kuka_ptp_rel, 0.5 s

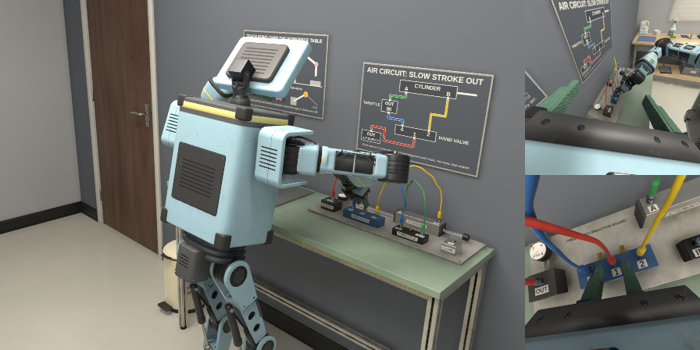R joints 96 50 -106 119 37 -70 90, 502 -228 94, 61 -6 -79, -10 -100 -1, 30. L joints 80 55 -23 122 -70 66 -17, 390 159 499, 34 -88 -32, -93 -26 -26, 110. Torso joints 499. Base. Camera -1138 -1263 812, 68 66 -31, 70 -71 2

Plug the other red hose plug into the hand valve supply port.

R: PTP_REL {A1 8.53, A2 4.68, A3 3.51, A4 16.25, A5 8.84, A6 -11.56, A7 2.65}
L: PTP_REL {A1 0.01, A2 -0.04, A3 -0.04, A4 -0.05, A5 -0.02, A6 0.01, A7 -0.03}
